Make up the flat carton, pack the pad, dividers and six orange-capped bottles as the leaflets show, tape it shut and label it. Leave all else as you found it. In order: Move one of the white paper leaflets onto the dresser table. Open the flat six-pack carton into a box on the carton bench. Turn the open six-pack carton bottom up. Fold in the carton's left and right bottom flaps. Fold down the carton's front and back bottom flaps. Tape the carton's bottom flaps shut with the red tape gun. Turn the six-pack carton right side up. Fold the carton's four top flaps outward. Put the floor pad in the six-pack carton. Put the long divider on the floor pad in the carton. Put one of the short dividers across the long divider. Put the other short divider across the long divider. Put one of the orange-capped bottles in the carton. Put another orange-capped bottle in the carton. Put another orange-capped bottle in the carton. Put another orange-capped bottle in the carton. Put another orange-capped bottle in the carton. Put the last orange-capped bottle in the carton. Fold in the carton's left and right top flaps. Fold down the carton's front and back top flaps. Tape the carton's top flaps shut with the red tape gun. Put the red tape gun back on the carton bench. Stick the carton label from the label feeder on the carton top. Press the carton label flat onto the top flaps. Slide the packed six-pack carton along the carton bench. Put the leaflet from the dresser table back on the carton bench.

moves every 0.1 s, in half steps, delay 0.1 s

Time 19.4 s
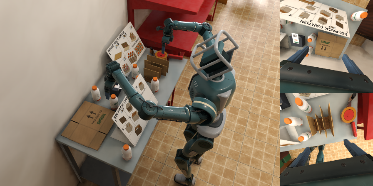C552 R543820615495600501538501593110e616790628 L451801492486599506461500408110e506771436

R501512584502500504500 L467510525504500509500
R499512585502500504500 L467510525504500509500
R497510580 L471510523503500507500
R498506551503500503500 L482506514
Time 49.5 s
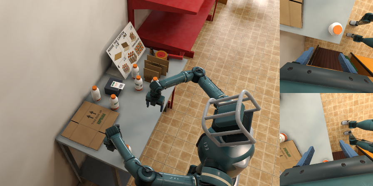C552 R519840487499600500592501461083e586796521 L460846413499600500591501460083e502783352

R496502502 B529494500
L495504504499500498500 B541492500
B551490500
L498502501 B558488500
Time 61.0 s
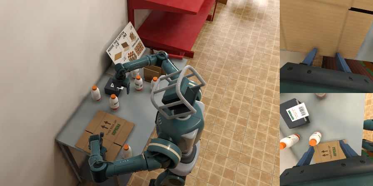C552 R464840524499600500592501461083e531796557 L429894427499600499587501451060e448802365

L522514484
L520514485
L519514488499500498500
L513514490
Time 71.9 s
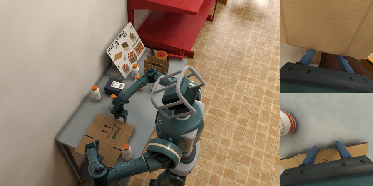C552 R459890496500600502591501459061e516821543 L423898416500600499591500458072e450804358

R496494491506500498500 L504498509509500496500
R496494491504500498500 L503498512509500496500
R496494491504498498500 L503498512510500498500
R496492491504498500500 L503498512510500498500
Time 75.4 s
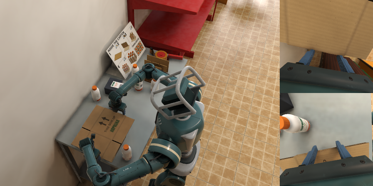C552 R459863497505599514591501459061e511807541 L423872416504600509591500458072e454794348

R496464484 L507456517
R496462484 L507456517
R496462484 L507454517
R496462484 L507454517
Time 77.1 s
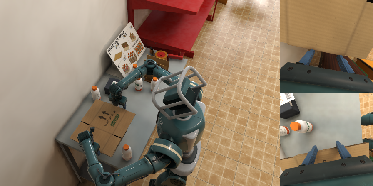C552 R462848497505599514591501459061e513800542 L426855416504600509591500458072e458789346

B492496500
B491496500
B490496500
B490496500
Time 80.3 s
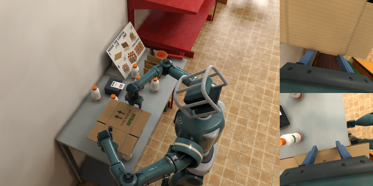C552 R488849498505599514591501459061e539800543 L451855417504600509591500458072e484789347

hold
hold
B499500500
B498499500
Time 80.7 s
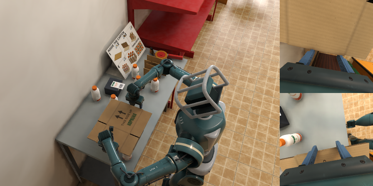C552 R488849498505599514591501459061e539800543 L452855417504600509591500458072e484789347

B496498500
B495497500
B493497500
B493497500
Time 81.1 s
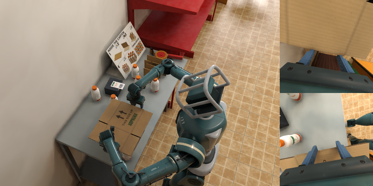C552 R491849498505599514591501459061e541800543 L454855417504600509591500458072e487789347

B492496500
B491496500
B490496500
B490496500
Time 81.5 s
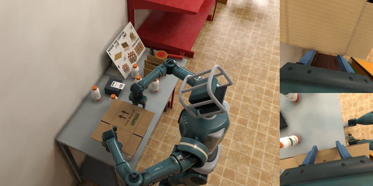C552 R495849498505599514591501459061e545800543 L458855417504600509591500458072e491789347

B491495500
B491495500
B491496500
B492497500
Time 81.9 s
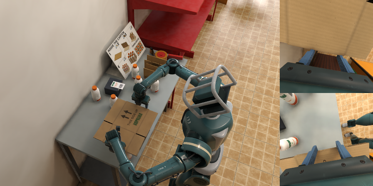C552 R499849499505599514591501459061e550800543 L463855418504600509591500458072e495789347

B493497500
B494497500
B495497500
B497498500
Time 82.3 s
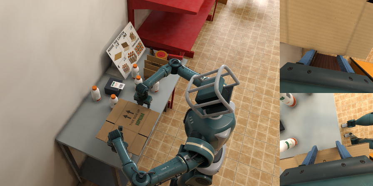C552 R502849499505599514591501459061e553800543 L466855418504600509591500458072e498789347

B498499500
hold
B499500500
B498499500
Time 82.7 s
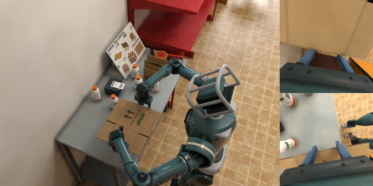C552 R503849498505599514591501459061e553800543 L466855418504600509591500458072e499789347

B496498500
B494497500
B493497500
B493497500
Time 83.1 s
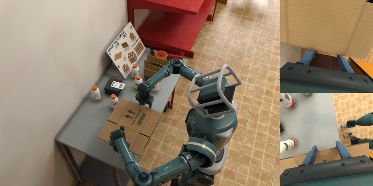C552 R505849499505599514591501459061e555800544 L468855418504600509591500458072e500789348

B492496500
B491496500
B490496500
B490496500
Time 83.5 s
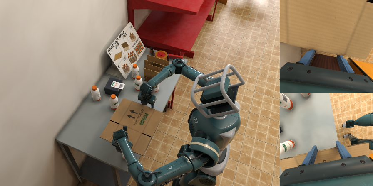C552 R509849499505599514591501459061e560800544 L473855418504600509591500458072e505789348

B491495500
B491495500
B492496500
B492497500
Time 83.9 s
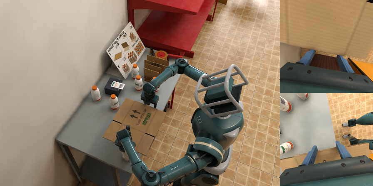C552 R513849499505599514591501459061e564800544 L477855418504600509591500458072e509789348

B493497500
B494497500
B496498500
B498499500
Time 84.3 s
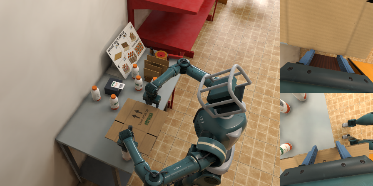C552 R516848499505599514591501459061e567800544 L480855418504600509591500458072e512789348

hold
hold
hold
hold
R502498504 L511496532
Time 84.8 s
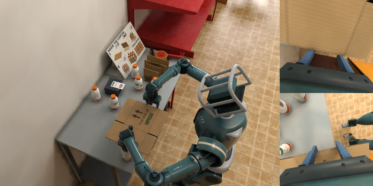C552 R516849499505599514591501459061e567800544 L480855418504600509591500458072e512789348

R509498520 L517496551
R513498531 L523496560
R513498531 L523496560
R514498529 L524496557
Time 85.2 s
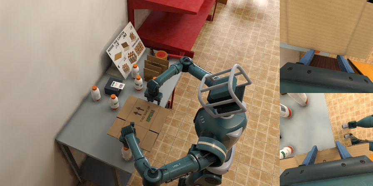C552 R519848507505599514591501459061e573800549 L483855427504600509591500458072e510788354

R514498529 L523496555
R514498529 L524498557
R512498529 L524500557
R512500529 L524498557
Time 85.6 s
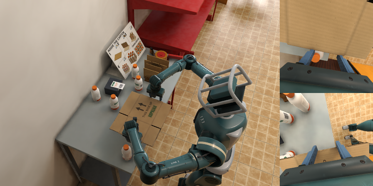C552 R523848516505599514591501459061e579800555 L487855435504600509591500458072e507788360

R512500529 L522496558
R511500530 L522496558e491492541
R509504531 L522498558
R507516523 L520508552
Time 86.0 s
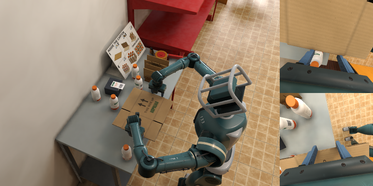C552 R526849525505599514591501459061e586801559 L490855444504600509591500458072e505787368

R507530517 L519522546
R507538510 L520532542
R507540510 L517534541
R501542502 L513536531
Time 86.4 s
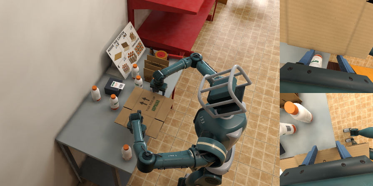C552 R529856531505599514591501459061e591804561 L492862450504600508591500458072e504789374

R497546493 L509538522
R494548485 L506540515
R493548483 L507540512
R493548483 L507540512
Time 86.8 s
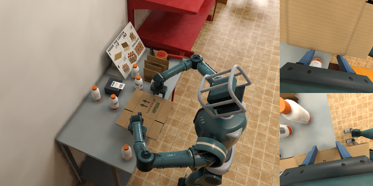C552 R529865532505599514591501459061e592807561 L493869451504600509591500458072e503793375

R494548485 L506540515
R494548485 L506540515
R493548483e492514492 L505540513
R491548484 L505540513
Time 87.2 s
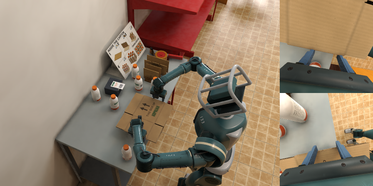C552 R529877531505599514591501459061e591812560 L493880451504600509591500458072e503798377

R492548486 L505538513
R494548485 L507542512
R495546487 L505540513
R495546487 L505542513
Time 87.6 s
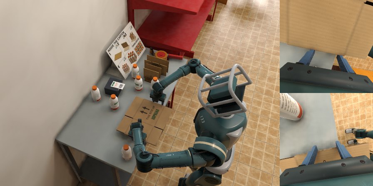C552 R528887531505599514591501459061e590816559 L492889450504600509591500458072e502803378

R495546487 L507540512
R495530487 L507526512
R495510487
hold
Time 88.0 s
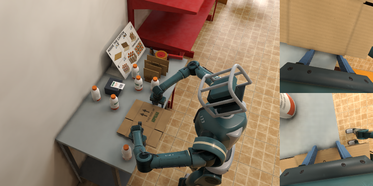C552 R528894531505599514591501459061e590819558 L493895450504600509591500458072e503806380

hold
R496498491 L504498509
R498498494 L503498507
R501498497 L502498506
R503498501 L499498503
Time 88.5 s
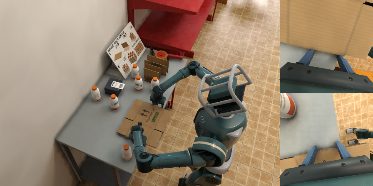C552 R529894532504599513591502459061e590819558 L493895450504599510591500458072e503806379

R502498506 L497498499
R503500507 L496498495
R504500509 L497500493
R504500509 L498500494
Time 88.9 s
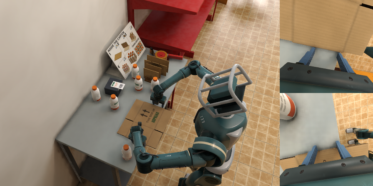C552 R529894533504599512591502460061e592819559 L492894450504599511591501458072e503806378

L498500496
hold
hold
hold
R503480503498502501500 L498488501496500502500
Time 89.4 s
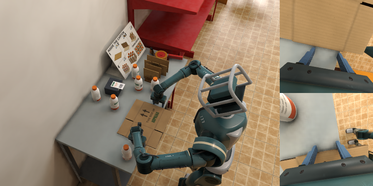C552 R530894533504599512591502460061e592819559 L492894449504599511591501458072e503806378

R509458505 L496474502493500503500
R509446505496500502500 L497466503491500504500
R511448506496500502488 L495468504491500504493
R521444513 L485478511493500503500
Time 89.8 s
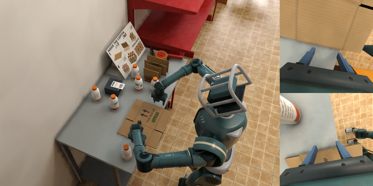C552 R531885534503599510591502459060e596814562 L491889450502600506591500458071e502802380

R533440521498500501480 L476490515494500502491
R541438524 L471496519496500502500
R541438524497500499484 L469496520496500502492
R540438522 L467496518494500502500
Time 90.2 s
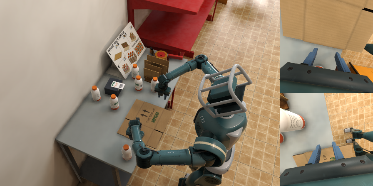C552 R538872539502600509591502459032e606809566 L486887453501600502591500458053e502802386

R540440522 L468496518
R525464513 L482496510
R509488505
R500498500500500500500 L497500499
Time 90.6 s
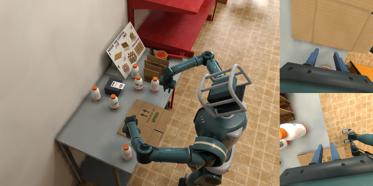C552 R545863542502600508591501459024e612805567 L481886456500600500591500458049e502803390

R500500500
hold
B499500500
B490500500
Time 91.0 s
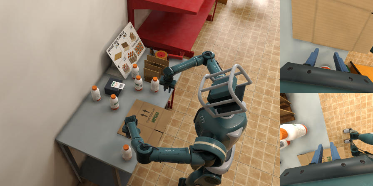C552 R545862542502600508591501459024e612805567 L481886456500600500591500458049e502803390

B476500500
B464499500
B462499500
B470499499
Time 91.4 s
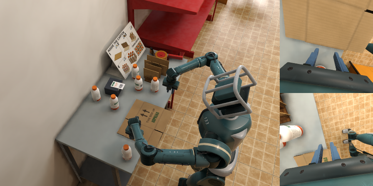C552 R555863538502600508591501459024e624805563 L491886452500600500591500458049e514803385

hold
hold
hold
hold
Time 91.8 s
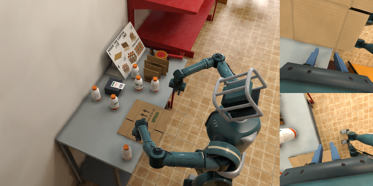C552 R560863537502600508591501459024e627805562 L496886450500600500591500458049e517803384

hold
hold
hold
hold
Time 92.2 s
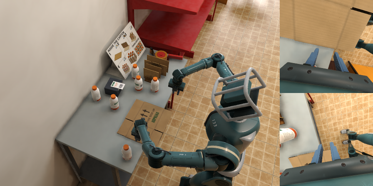C552 R560863537502600508591501459024e627805562 L496886450500600500591500458049e517803384

R498502496498500501500
R495506489496500502500
R490514481492502506500
R485522469489502509500
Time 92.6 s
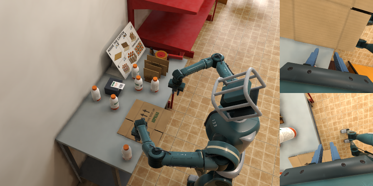C552 R559863535501600506591501459024e627806562 L496886450500600500591500458049e517803384

R483526459485502511500
R477530447479504513500
R475534437473506514500
R471534427469508515500
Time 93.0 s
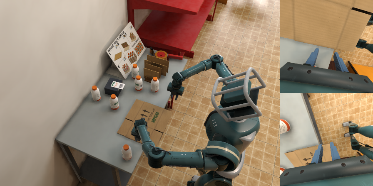C552 R555869526493600494590503456024e626810561 L496886450500600500591500458049e517803384

R469532417464512517500
R470530408460514519500
R470526400457516521500
R470518398452520520500
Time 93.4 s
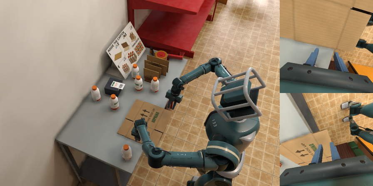C552 R549876508479593469585501448024e626817559 L496886450500600500591500458049e517803384

R470510398447524518500
R472500399443526515500
R471490401441530514500
R474482413441534514500
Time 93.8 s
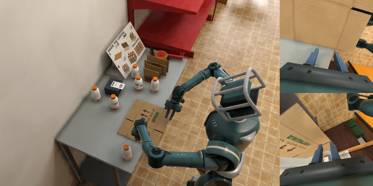C552 R543878487461572442575488435024e627827557 L496886450500600500591500458049e517803384

R475474426437538511500
R475468441435542510500
R475466456434544508500e521546478
R480466474435544506500
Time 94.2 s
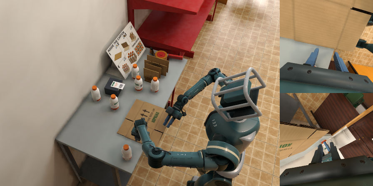C552 R538873472438538431557461428024e631837552 L496886450500600500591500458049e517803384

R483468492436548503500e527544476
R489474509438550502500
R493478525440550502500e530538474
R500486537442552501500
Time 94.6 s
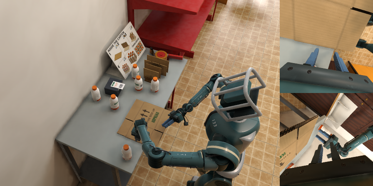C552 R535868471418511443536433435024e635844548 L496886450500600500591500458049e517803384

R507496547446552501500
R517504556450550500500e534530473
R523510560454548500500
R530518561460548497500
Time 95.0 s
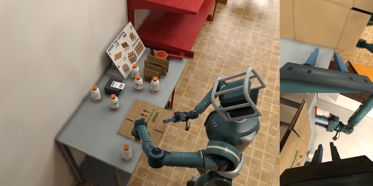C552 R538867482402493481514409461024e645852541 L496886450500600500591500458049e517803384

R536522559464546498500e532520473
R541524555467544499500
R541524550471540499500
R543524545477536497500e524512481
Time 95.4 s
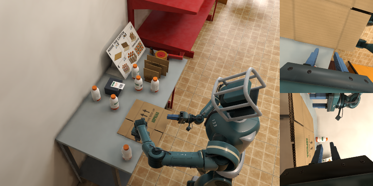C552 R546872494401495515503401484024e652856535 L496886450500600500591500458049e517803384

R540520537482530499500
R537520530484526498500
R530516524488522498500
R523512518491516499500
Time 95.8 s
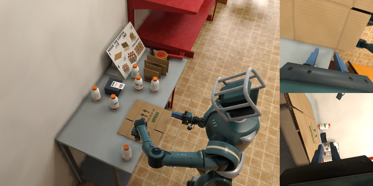C552 R554876501407500536499400497024e656858532 L496886450500600500591500458049e517803384

R514508512496510500500
hold
hold
R500500500
